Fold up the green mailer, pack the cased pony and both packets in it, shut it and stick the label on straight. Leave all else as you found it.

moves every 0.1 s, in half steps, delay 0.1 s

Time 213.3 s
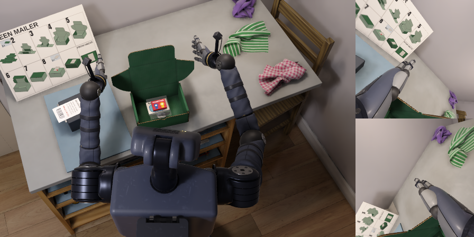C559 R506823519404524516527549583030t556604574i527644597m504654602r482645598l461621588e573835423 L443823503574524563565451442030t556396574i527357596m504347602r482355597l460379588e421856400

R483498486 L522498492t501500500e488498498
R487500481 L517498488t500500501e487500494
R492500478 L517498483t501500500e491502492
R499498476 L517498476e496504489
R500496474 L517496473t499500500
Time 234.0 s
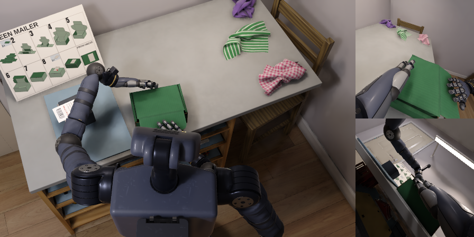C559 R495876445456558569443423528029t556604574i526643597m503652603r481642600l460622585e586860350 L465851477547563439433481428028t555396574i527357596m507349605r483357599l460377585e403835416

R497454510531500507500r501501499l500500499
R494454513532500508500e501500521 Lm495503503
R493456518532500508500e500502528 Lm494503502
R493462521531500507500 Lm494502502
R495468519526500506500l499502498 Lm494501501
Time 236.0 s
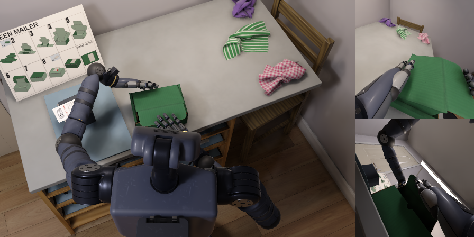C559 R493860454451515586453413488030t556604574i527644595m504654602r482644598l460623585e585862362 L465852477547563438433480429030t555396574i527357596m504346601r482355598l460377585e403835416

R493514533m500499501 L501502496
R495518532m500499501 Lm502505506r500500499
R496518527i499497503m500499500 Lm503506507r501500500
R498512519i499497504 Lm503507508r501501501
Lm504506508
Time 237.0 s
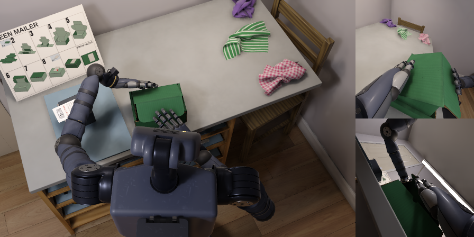C559 R490864462451515586453413488030t556604574i528645595m505653602r482644598l460623585e581863369 L465852477548563439434480428031t555396574i527357596m504344598r482355597l460377585e402836415

R498512506472504493500i498495506 Lm502509510
R501516498468502492500
R502516494468502492500 Lm501510511
R501512496469502493500
R501510498472500493500i499497503m500500501 Lm501511511
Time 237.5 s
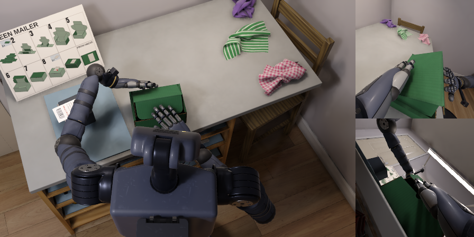C559 R490867463453534582448415506029t556604574i527642599m504654601r482646596l460623585e581863367 L465852477548563439434481428030t555396574i527357596m506345600r483355598l460377585e402836415

R500508500478500495500i501502498m500500501
Ri501504496m500499502 Lm501511511
Ri501504495m500497503r499496505
Rm500498503r499495506
Ri501502497m499497503r499495507 Lm500511511
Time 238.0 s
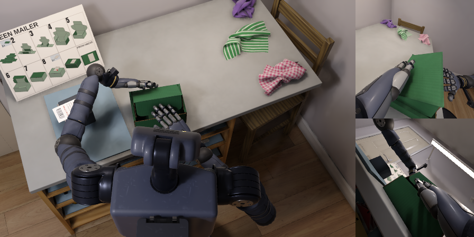C559 R490869462455548575446418519030t556604574i526643598m505655600r483648593l460623585e581863365 L465852477548564440434481427030t555396574i527357596m505346601r483355598l460377585e402836415

R501506498493500496500i501502497m499497504r499494507
R503508490484502494500m499499502r499494508
R505510481479502493500i500502497m500497503r499495506
R505512478477502494500m500498502r499494506 Lm500511512
R506512477474502494500r499493507
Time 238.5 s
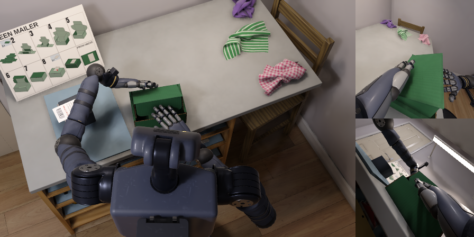C559 R491870459456554572445421525029t556604574i527641600m504653603r483647595l460623585e582863362 L465852477548564440434481428029t555396574i527357596m505346601r483355598l460377585e402836415

R506510477472500493500m500501499
R505508478472500493500m500503496
R505510481472500493500r498497502 Lm500512512
R504508480472502493500m500503496r497498500
R504506480474502494500r497499499
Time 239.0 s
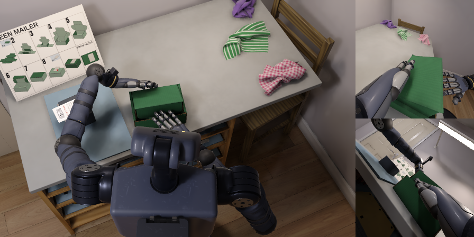C559 R492872453459568561441429539027t556604574i526641600m504650606r484641603l460623585e581863357 L465852477548564440434481427029t555396574i527357596m505346602r483355598l460377585e402836415

R504502483478500495500r497501497e486504491 Lm499512511
R502502491485500496500r497503495
R501502498r497504493
Rr497505492 Lm498509507
Rr497504492 Lm498508507
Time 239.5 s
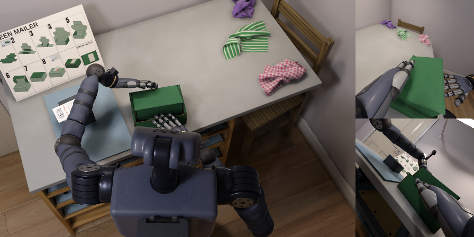C559 R493873448462579549439439551027t556604574i526641600m504650606r483641602l460623585e579864355 L465852477548564440434482427028t555396574i527357596m506349605r483355598l460377585e402836415

Rr497503494 L499508494500504503500m498506506
Rr498502495 L499512494511506506500m498508507
Rr498502497 L498516493519508508500m497507506
L498520493525508510500m497506506
Rr498501500 L498522493528508510500m498504505
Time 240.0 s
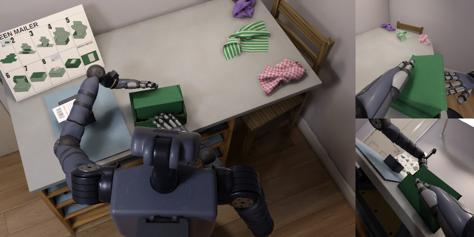C559 R493874448462579548439439551027t556604574i526641600m504650606r482646593l460623585e579864355 L465853477546569444433486428028t555396574i527357596m505350605r483355598l460377585e401836414

Rr498500501 L498520493530504511500
Rr498499502 L498522493531502510500m498505505
Rr498499503 L501522493531502510500m498505504
R500498497 L499522494529502508500
R504492483496500499500r498498503 L499522494529502508500m499504504
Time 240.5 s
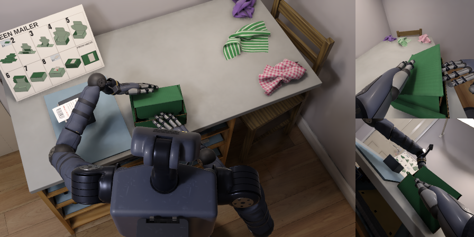C559 R493873448462579549439439551027t556604574i526641600m504650606r482648592l460623585e579864355 L464858476539585465431502428028t555396574i527357596m504349604r483355598l460377585e397840407

R507484472491500498500r498499502 L498524496531500510500m500505505
R506468474487500497500r498499502 L498524496531500510500m500505505
R504450480481500498500r499498503 L499522494529500508500i500499500m501504504
R503430484477500497500r501498503 L501524496526500509500i500500501m501502502
R501422496472500493500r502499502 L501520498522502508500m501501502
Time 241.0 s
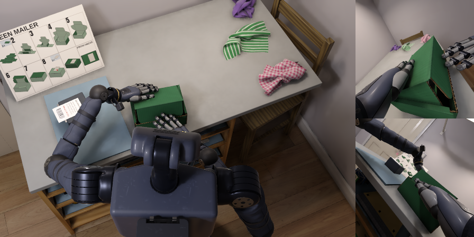C559 R495867442463583542438445556027t556604574i526641600m504650606r480646596l460623585e578864353 L464863477532595494430519431027t555395573i527356596m503350605r483355598l460377585e393844398

R495430525468498492500 L500514500512502505500t500501502m501501502
R492456545468498492500 L497504497
R491500542474500494500 L488486495t501502502m502501501
R495536525483500496500 L477464494
R499552504 L464440491t501501501m501499499
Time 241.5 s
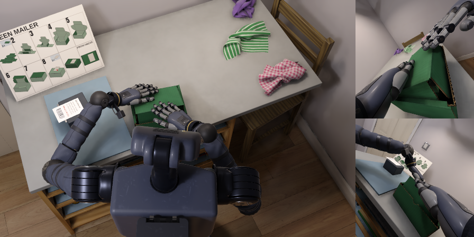C559 R494853447468592520435463566027t556604574i526641600m504650606r482645597l460623585e569865376 L463864477530595504430525433028t555395574i527356597m504349605r483355598l460377585e392845394

R502556494 L449432489503502500500t501500500m500497497
R502550494i500503496 L431438487508502494500t500499499m499497497
R501540498i500502497m500503496 L415448484512502489500
R498534499m499503496 L407454481513504487500
R497526497m499503496 L406458479516504487500m500500499
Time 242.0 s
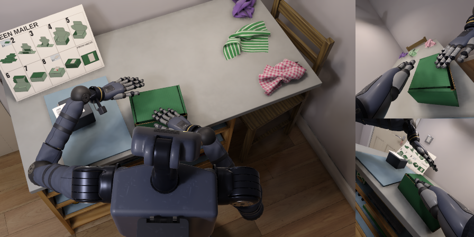C559 R494867447468594515435467568028t556604574i526642599m505652604r482645598l460623585e571866370 L447848474533594509430531436030t556396575i527356597m504347602r483355598l460377585e381837389

Rm499502496r501497503 L406460479516504487500
R503502500i500502497m499501496r501496503 L406462479516504487500
R507480501i501502497m499500498r501497503 L404460481514504486500
R514456501m499501496r500499501e498498524 L404458481513504487500
R524438509498498499500m500500501e504492539 L402454481515506489500
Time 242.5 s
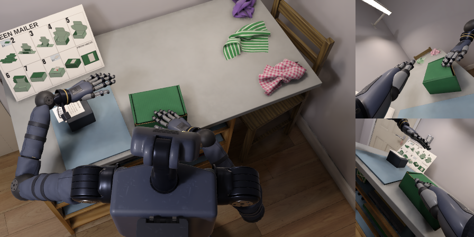C559 R494869447468593516435466568029t556604574i526641600m504654601r483645597l460623585e572866369 L425837469544587520432547443030t556396574i527356597m504347601r483355598l460377585e372833374

R535436521501492498500m501498504e521484556 L400456480516506487500
R554448542503480497500m501498504e548470568 L400460480514504486500
R571460558503472497500e564456570 L402464481514504486500
R582460567504468498500e565448569 L403462480516504487500
R586460568504466498500e556448567 L407464478515504489500
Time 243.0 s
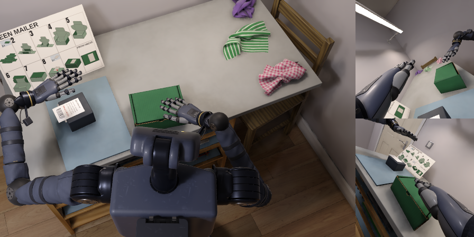C559 R506854455469594513426467559028t556604574i527641600m505653602r482645597l460623585e581859384 L396824464557576532438565456030t556396574i527356597m504347601r483355598l460377585e370831370

R585462570504466498500 L413466480512504489500
R582462570504468498500 L423470486512504489500
R582464570504468498500 L440478492509504492500
R582464567506468499500 L461488494504502495500
R577466563506470499500 L483494496
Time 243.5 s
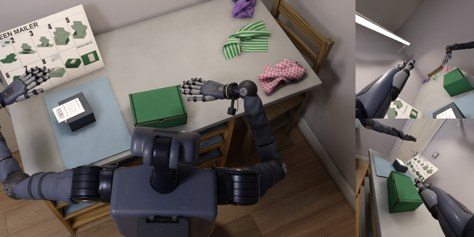C559 R528843473467594507411467532028t556604574i527641600m505653602r482645597l460623585e592845402 L374814460565565539444576467030t556396574i527356597m504347601r483355598l460377585e368827375

R570470557504474498500 L496500499500500500500
R553478543503480497500
R536484529503486497500
R517492514
R505498504501498498500
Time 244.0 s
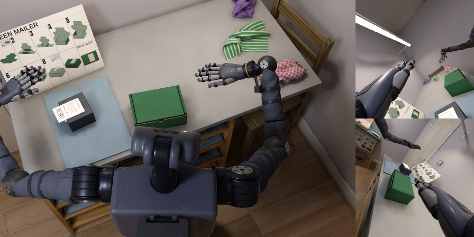C559 R545836486467594503406467510028t556604574i527641600m505653602r482645597l460623585e592831415 L372814460566564539445577467030t556396574i527356597m504347601r483355598l460377585e368826376

hold
R498500499
Lt501501501i500501501m500500501
Lt514512507i499506507m500504504r500501501
Lt523539524i497517516m500517514r501507507l501502503
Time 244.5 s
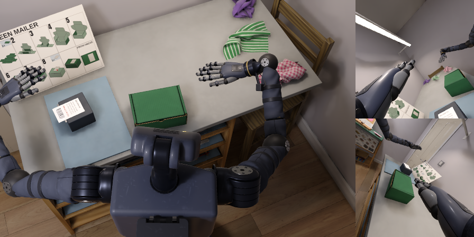C559 R545836487467594503406467509028t556604574i527641600m505653602r482645597l460623585e592831416 L372814460566564539445577467030t556396574i526357597m504346601r483355598l460377585e368826376

Lt509568541i496526521m500532520r503520517l503504505
Lt471587543i496525517m500531516r504527519l507510511
Lt441581527m500529510r504528515l511518515
Lt453550509i499513506m500517504r502518508l508513511
Lt471525498m500510502r501510504
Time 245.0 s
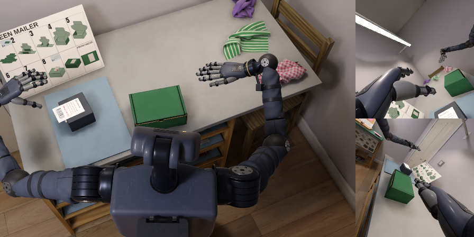C559 R545836487467594503406467509028t556604574i527641600m505653602r482645597l460623585e592831416 L372814460566564539445577467087t546487625i522386621m504384624r487383618l468387596e368826376

Lt488509497l501502502
hold
L498506499501500498500t497493501i500511502m500507500r500507500l501505503
L497526497503500497500t499484501i500516501m500512499r500512500l501509505
L497548495504500493500t500484501m500511499
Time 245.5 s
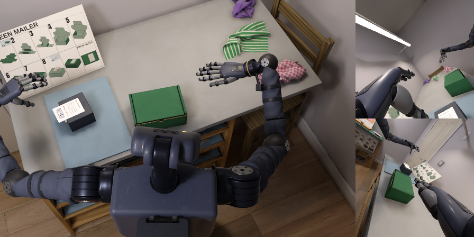C559 R545836487467594503406467509028t556604574i527641600m505653602r482645597l460623585e592831416 L372814460566564539445577467096t515510623i521397625m504395626r488395622l471397603e368826376

L495568493505500491500t500488500i500510499m500512500r500511500l501508504
L492580494506500489500t500488500i500512500m500513501r500511500l501510503
L491588495507500488500t500486500i500513500m500513500r500511500l500510502e521526507
L491592495509500486500t500487500i500513500m500512500r500511500l500512501e518522512
L491592492507500488500i500505500m500511500r500512500l500512500
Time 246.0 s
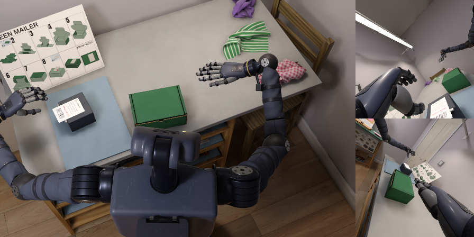C559 R545836487467594503406467509029t556604574i527641600m505653602r482645597l460623585e592831416 L371832458571556542452583471054t515487624i521420625m504416625r488414622l473413609e373834376

L495586493506500489500t500498500i500504500m500505500r500510500l500505500
L503572497505502494500t500498500m500505500l500504500
L510560503503502497500t500497500i500504500m500501500l500502500
L512548507t501500500i500501500m500502500l500501500
L511534506t500496500i500503500m500502500l500501500
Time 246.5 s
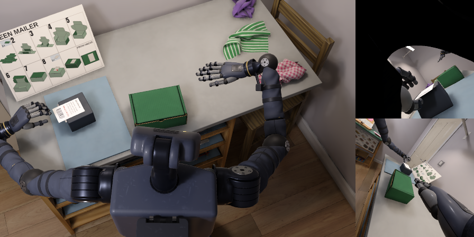C559 R545836487467594503406467509029t556604574i527641600m505653602r482645597l460623585e592831416 L370853458576546545460589477037t515479624i521428625m504427625r488427622l472424609e378837382

L505516504t500501500i500499500m500501500l500501500
L502504501
Lt500501500
hold
Ri500502497 L505500504
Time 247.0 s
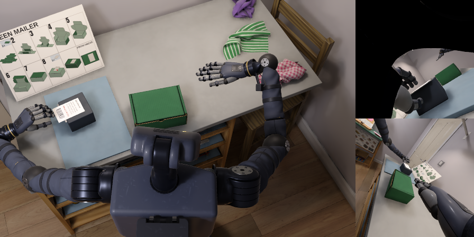C559 R545836487467594503406467509029t556604574i527641600m505653602r482645597l460623585e592831416 L372858458576547545460588476036t515479624i521428625m504428625r488427622l472425609e379838385

L518500512
L532500518
L536498519
L529498516
L515500507
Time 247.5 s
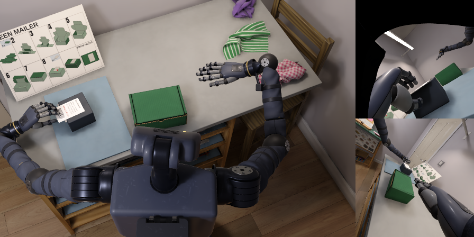C559 R545836487467594503406467509028t556604574i527641600m505653602r482645597l460623585e592831416 L377858462576547545459588476036t515479624i521428625m504428625r488427622l472425609e381841383

L504500501
hold
hold
Lt500495500i500505500m500505500r500506500l500505500
hold
